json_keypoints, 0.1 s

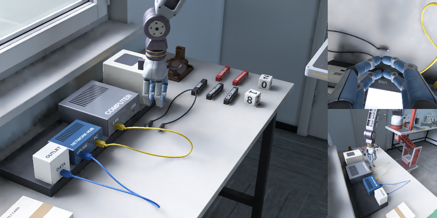R 709 317 835, 0 0 -100, -26 97 0, 1, tips 18 -10 144, 18 7 143, -18 8 144, -18 -7 144. Base. Camera 9 1567 1661, 41 -76 -51, -87 -48 2
{"arm": {"points": [709.4, 316.9, 955.4, 711.6, 306.4, 835.5, 706.1, 327.0, 835.4], "thumb": [18.4, -10.1, 144.4], "index": [18.4, 7.2, 143.3], "middle": [-18.4, 8.1, 143.8], "ring": [-18.4, -7.4, 144.0]}, "base": [0.0, 0.0, 0.000]}

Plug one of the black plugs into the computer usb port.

{"arm": {"points": [716.2, 318.2, 943.0, 717.2, 308.2, 823.1, 714.3, 328.0, 823.0], "thumb": [18.4, -8.7, 144.0], "index": [18.4, 5.0, 142.5], "middle": [-18.4, 4.3, 142.4], "ring": [-18.4, -5.0, 143.4]}, "base": [0.0, -0.1, 0.000]}
